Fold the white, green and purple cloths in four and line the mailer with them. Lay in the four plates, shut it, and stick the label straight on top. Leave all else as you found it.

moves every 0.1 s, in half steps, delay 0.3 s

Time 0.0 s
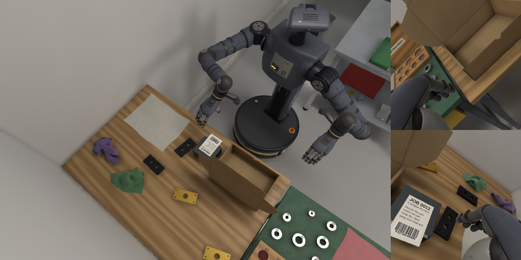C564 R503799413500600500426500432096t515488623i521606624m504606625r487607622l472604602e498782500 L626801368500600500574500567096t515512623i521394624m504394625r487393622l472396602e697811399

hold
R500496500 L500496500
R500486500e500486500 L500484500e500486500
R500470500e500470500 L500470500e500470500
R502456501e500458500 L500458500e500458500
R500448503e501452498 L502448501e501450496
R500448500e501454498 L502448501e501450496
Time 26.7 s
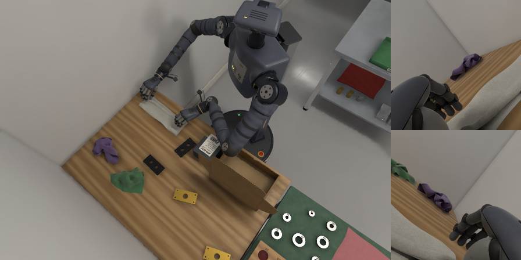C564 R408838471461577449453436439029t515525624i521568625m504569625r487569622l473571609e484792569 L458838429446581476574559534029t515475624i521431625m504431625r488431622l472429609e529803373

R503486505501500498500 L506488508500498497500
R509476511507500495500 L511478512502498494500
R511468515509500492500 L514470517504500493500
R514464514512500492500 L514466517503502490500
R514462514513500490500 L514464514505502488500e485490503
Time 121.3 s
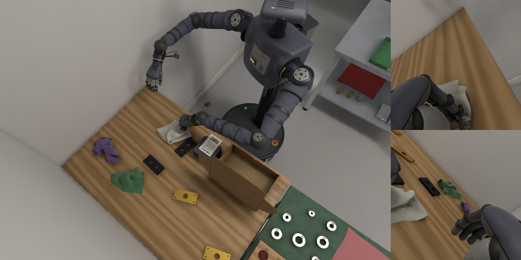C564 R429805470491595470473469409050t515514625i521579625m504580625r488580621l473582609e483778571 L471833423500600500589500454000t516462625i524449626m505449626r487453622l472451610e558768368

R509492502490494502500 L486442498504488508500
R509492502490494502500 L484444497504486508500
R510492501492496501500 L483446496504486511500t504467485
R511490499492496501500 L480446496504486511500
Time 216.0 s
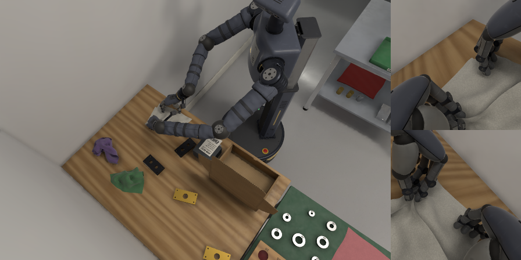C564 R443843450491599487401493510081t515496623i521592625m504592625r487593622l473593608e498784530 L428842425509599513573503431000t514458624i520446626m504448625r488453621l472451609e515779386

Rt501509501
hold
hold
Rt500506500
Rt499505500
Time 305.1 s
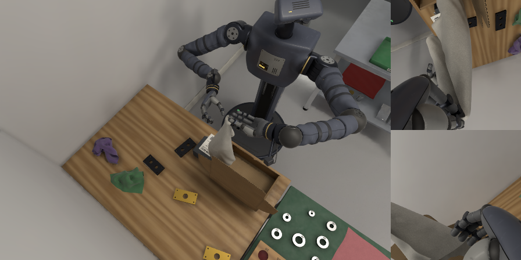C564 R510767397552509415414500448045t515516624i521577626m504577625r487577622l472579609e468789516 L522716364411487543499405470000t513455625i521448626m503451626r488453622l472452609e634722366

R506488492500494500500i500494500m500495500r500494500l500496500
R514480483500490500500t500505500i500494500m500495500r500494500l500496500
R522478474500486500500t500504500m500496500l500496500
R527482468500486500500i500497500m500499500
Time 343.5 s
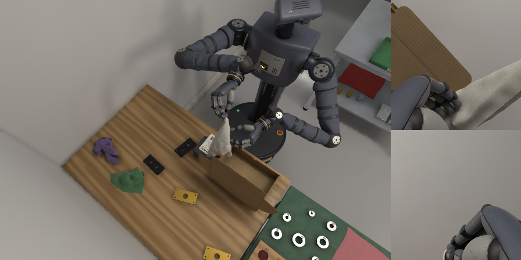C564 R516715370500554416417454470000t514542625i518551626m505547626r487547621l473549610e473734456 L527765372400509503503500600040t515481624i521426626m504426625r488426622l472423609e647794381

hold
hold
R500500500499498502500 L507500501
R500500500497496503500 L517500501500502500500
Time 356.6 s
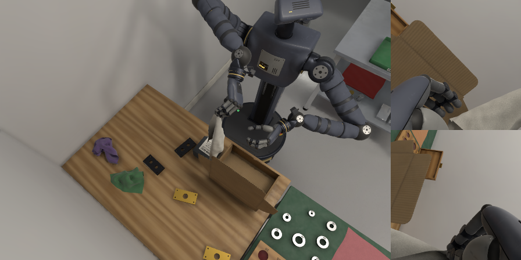C564 R512718373434564461545492411000t513543624i518551626m505548626r487547621l473549610e496677483 L547764373402509516516500599040t515481624i521426626m504426625r488426622l472423609e675779384

hold
hold
hold
hold
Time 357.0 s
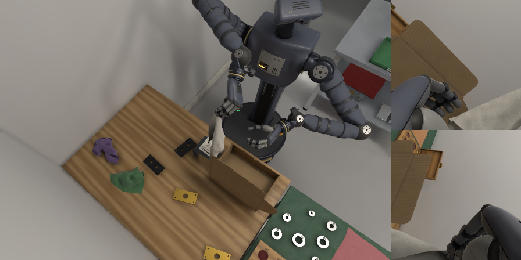C564 R512718373434564461545492411000t513543624i518551626m505548626r487547621l473549610e496677483 L547764373402509516516500599040t515481624i521426626m504426625r488426622l472423609e675779384

hold
hold
hold
hold
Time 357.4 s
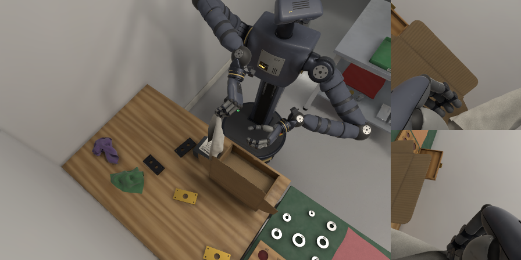C564 R512718373434564461545492411000t513543624i518551626m505548626r487547621l473549610e496677483 L547764373402509516516500599040t515481624i521426626m504426625r488426622l472423609e675779384

hold
Rt504523490i502485494m500492496
Rt504519492i502487495m500494496
Rt502515494i499490496m500495497
Rt501512496i496493498
Rt502509497m501496498
Rt502508497i499493497
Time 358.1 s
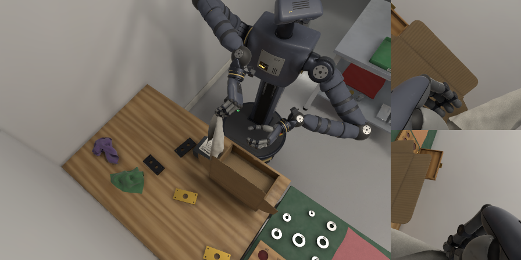C564 R512718373434564461545492411000t514544624i523549625m503548626r487547621l473549610e496677483 L547764373402509516516500599040t515481624i521426626m504426625r488426622l472423609e675779384

Rt502507497i499494498
Ri499495498
Rt502507498
hold
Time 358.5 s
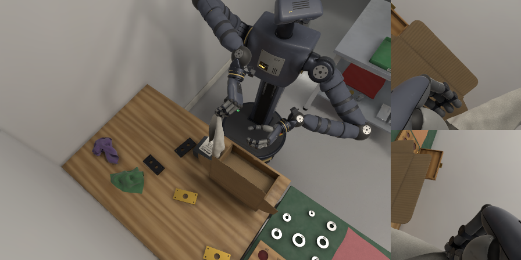C564 R512718373434564461545492411000t514543624i522549625m504548626r487547621l473549610e496677483 L547764373402509516516500599040t515481624i521426626m504426625r488426622l472423609e675779384

Rt502507498i499496499m500497499
hold
hold
hold
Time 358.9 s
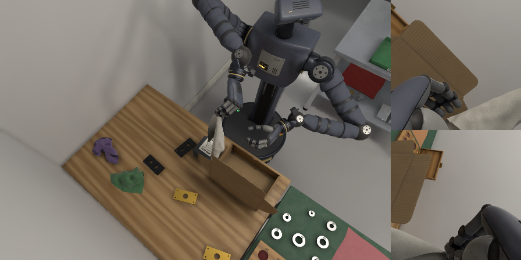C564 R512718373434564461545492411000t514542624i522549625m504548626r487547621l473549610e496677483 L547764373402509516516500599040t515481624i521426626m504426625r488426622l472423609e675779384

hold
hold
Rt501506498
hold
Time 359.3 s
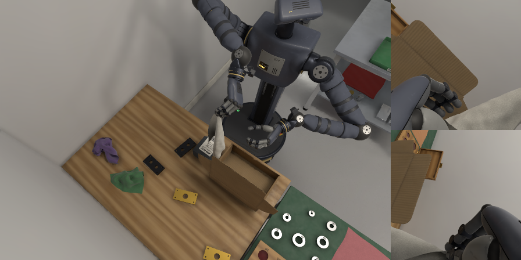C564 R512718373434564461545492411000t514542624i522550626m503548626r487547621l473549610e496677483 L547764373402509516516500599040t515481624i521426626m504426625r488426622l472423609e675779384

hold
hold
hold
hold
hold
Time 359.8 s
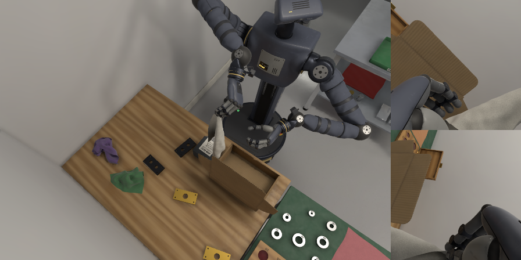C564 R512718373434564461545492411000t514542624i522550626m503548626r487547621l473549610e496677483 L547764373402509516516500599040t515481624i521426626m504426625r488426622l472423609e675779384

hold
hold
hold
R500500500497500497500t501508498i499494498m501497498
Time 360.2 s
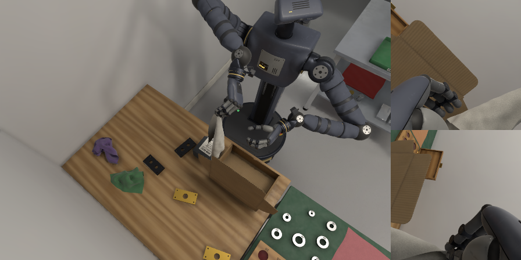C564 R512718373434564461545492411000t514542624i522550626m503548626r487547621l473549610e496677483 L547764373402509516516500599040t515481624i521426626m504426625r488426622l472423609e675779384

R500498500491502495500t502514495i499491496m501496497
R499498502486504491500t503518493i498488496m501494497e485506506
R500498503481506489500t503518493e473516504
R500500503476508485500
R502500501474508484500
R502498501477508483500
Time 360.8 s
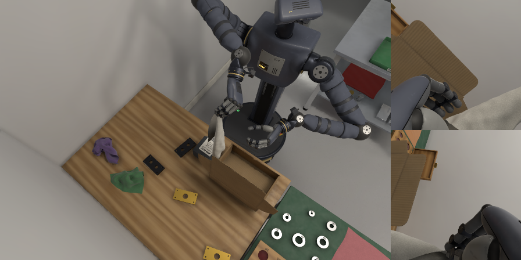C564 R513717373436564458543484411000t514543624i521550626m504548626r487547621l473549610e493679484 L547764373402509516516500599040t515481624i521426626m504426625r488426622l472423609e675779384

R503498503477508483500
R503498503477508483500
R502498501479508482500
R500498500481508482500
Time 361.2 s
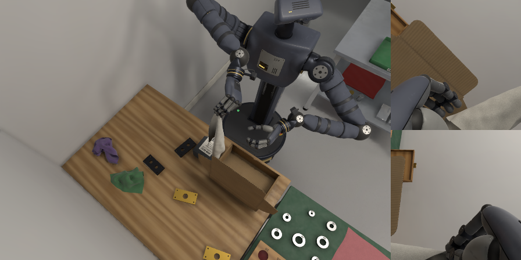C564 R513717373441563450534463413000t514542625i520550625m504547626r487547621l473549610e489681485 L547764373402509516516500599040t515481624i521426626m504426625r488426622l472423609e675779384

R500498500481508482500
R502500501483508480500e490512494
R502500501481508479500
R502498501481508479500
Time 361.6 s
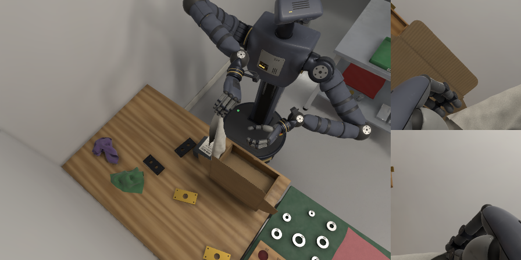C564 R514717373446562443523446419000t514542625i520550625m504547626r487547621l473549610e485685483 L547764373402509516516500599040t515481624i521426626m504426625r488426622l472423609e675779384

R502498501484506479500
R500500500485506477500
R501498498484506476500e492510491
R501500498484508476500
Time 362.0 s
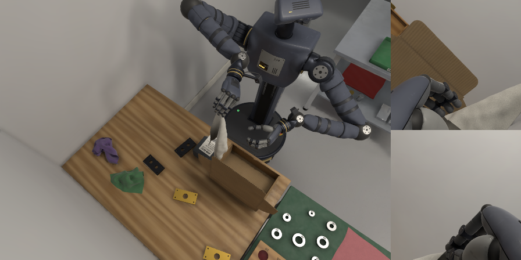C564 R514716373452562438509433426000t514542625i520550625m504547626r487547621l473549610e483688482 L547764373402509516516500599040t515481624i521426626m504426625r488426622l472423609e675779384

R502500501485508477500
R503500503485508477500
R502498501485508477500
R502500501487506476500
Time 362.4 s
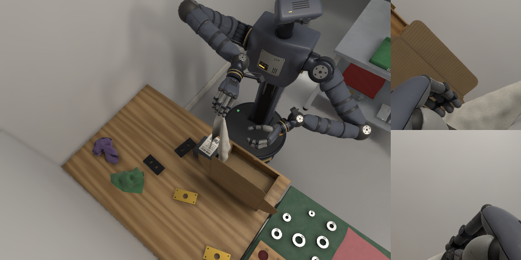C564 R515716372460562432493424435000t514542625i520550625m504547626r487547621l473549610e481691479 L547764373402509516516500599040t515481624i521426626m504426625r488426622l472423609e675779384

R502500501487506476500e498510490
R500500500487508476500
R503498500488508477500
R503498500488508477500
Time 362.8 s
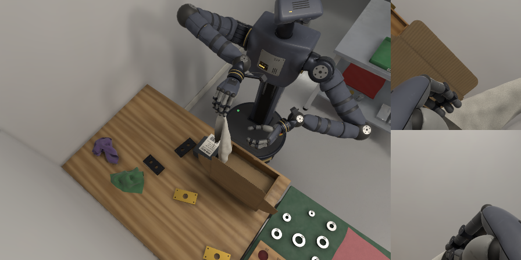C564 R515716373468561428476421444000t514542625i520550625m504547626r487547621l473549610e479694477 L547764373402509516516500599040t515481624i521426626m504426625r488426622l472423609e675779384

R501500498491508477500
R501498498491508477500
R500500500492508475500e501506490
R502498501491508474500
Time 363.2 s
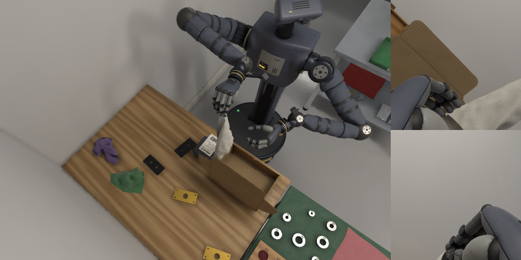C564 R516716372474559424459422454000t514542625i520550625m504547626r487547621l473549610e479696474 L547764373402509516516500599040t515481624i521426626m504426625r488426622l472423609e675779384

R502498501492506472500
R500500500495506472500
R500498500495506472500e498506496
R500498500495506472500
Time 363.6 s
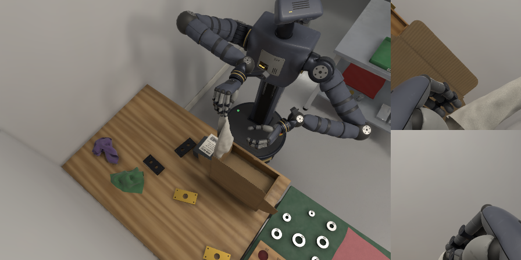C564 R517715372481558421442428461000t514542625i520550625m504547626r487547621l473549610e479698472 L547764373402509516516500599040t515481624i521426626m504426625r488426622l472423609e675779384

R502498501496504473500
R502500501496504473500
R499498502496506473500
R500498500498504480500
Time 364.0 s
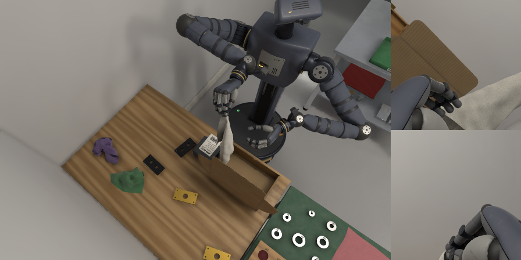C564 R517715372490558419427441467000t514542625i520550625m504547626r487547621l473549610e478700470 L547764373402509516516500599040t515481624i521426626m504426625r488426622l472423609e675779384

R501500498499502489500
hold
R500500500498500499500
hold
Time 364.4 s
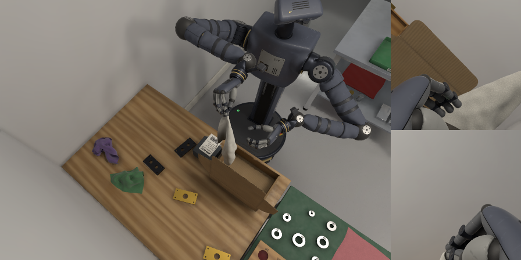C564 R517715372497558418417453470000t514542625i520550625m504547626r487547621l473549610e477702469 L547764373402509516516500599040t515481624i521426626m504426625r488426622l472423609e675779384

hold
hold
hold
hold
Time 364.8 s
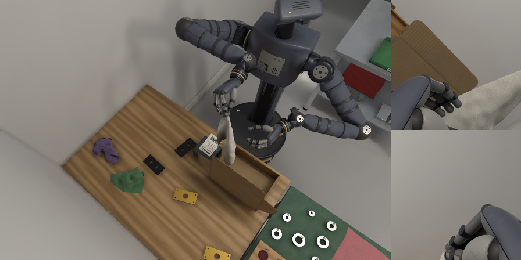C564 R517715372498557418416454471000t514542625i520550625m504547626r487547621l473549610e477703469 L547764373402509516516500599040t515481624i521426626m504426625r488426622l472423609e675779384

hold
hold
hold
hold
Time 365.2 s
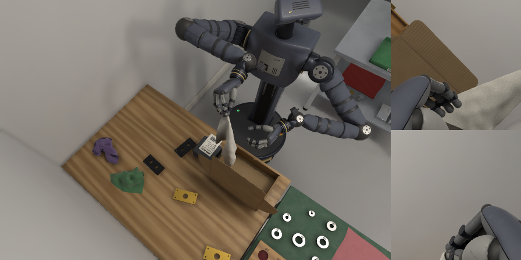C564 R517715372498557418416454470000t514542625i520550625m504547626r487547621l473549610e477703469 L547764373402509516516500599040t515481624i521426626m504426625r488426622l472423609e675779384

hold
hold
hold
hold
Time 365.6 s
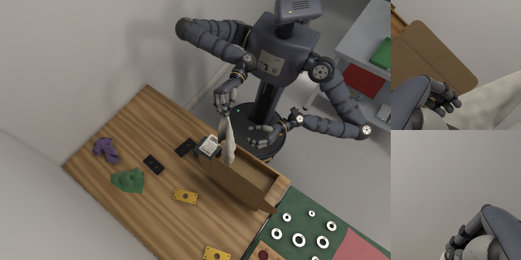C564 R517715372498557418416454471000t514542625i520550625m504547626r487547621l473549610e477703469 L547764373402509516516500599040t515481624i521426626m504426625r488426622l472423609e675779384

hold
hold
hold
hold
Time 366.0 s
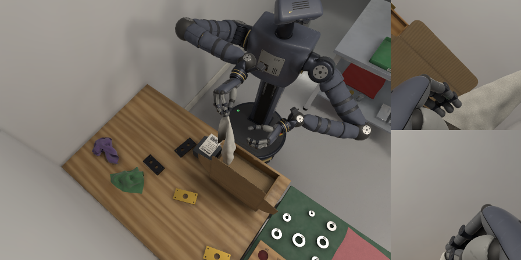C564 R517715372498557418416454471000t514542625i520550625m504547626r487547621l473549610e477703469 L547764373402509516516500599040t515481624i521426626m504426625r488426622l472423609e675779384

hold
hold
hold
hold
hold
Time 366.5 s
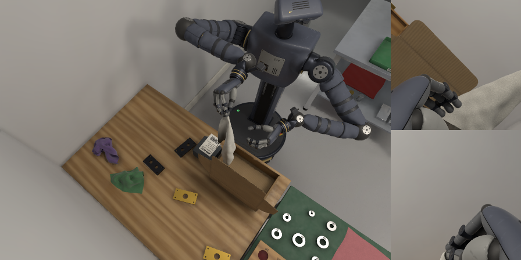C564 R517715372498557418416454471000t514542625i520550625m504547626r487547621l473549610e477703469 L547764373402509516516500599040t515481624i521426626m504426625r488426622l472423609e675779384

hold
hold
hold
hold
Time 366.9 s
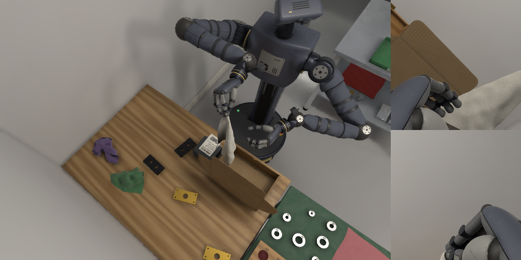C564 R517715372498557418416454471000t514542625i520550625m504547626r487547621l473549610e477703469 L547764373402509516516500599040t515481624i521426626m504426625r488426622l472423609e675779384

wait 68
Lt500503501i500496501m500503498
Lt500512502i498486502m500516489r500510496l501505499
Lt500522501i496476500m501527472r501528479l504521492
Lt500526498i495475497m502524462r502532459l507537472
Lt500519497i496484496m501513467r503521455l505530458
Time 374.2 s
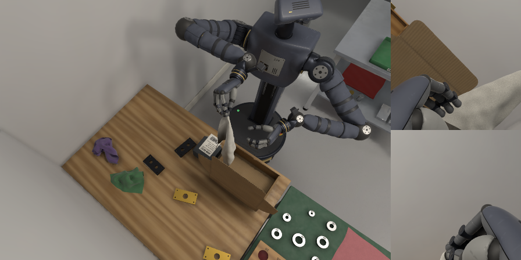C564 R517715372498557418416454471000t514542625i520550625m504547626r487547621l473549610e477703469 L547764373402509516516500599044t515485625i521420627m504432621r488428621l473425609e675779384

Lm501504479r501506469l502513463
Ll500501482
Lm500500495
Lm500500498r500500498l501500498
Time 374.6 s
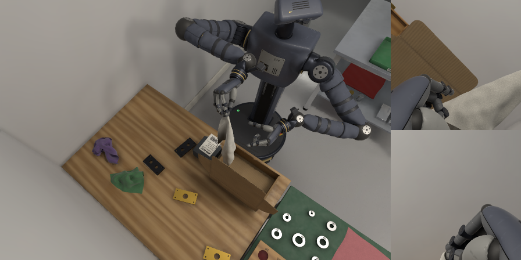C564 R517715372498557418416454471000t514542625i520550625m504547626r487547621l473549610e477703469 L547764373402509516516500599069t515511623i515397625m506456579r490461571l479462567e675779384

Lt500498501i500503501l500499497
R500500503 L504500498496502502500t500490501i500511500
R500498503 L508500496493502502500t500488501i500511500
R502496504 L516502490486504504500t500487500i500510499
R505494504 L522502487478506508500i500511500e528512532
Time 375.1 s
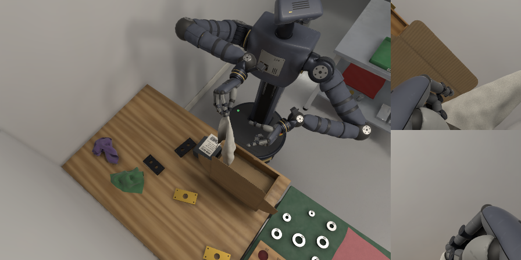C564 R517715372498557418416454470000t514542625i520550625m504547626r487547621l473549610e477703469 L547764373402509516516500599068t515511623i515400625m506456574r490460566l479461560e675779385

R506492505 L527504484472508508500t500497498i500513500e528526542
R506492505 L529504485472508508500t500496499i500512500e522532545
R505494507 L527504484472506508500t500489500i500505500e516534543
R505494507 L523504485472506508500t500488500i500505500e508540543
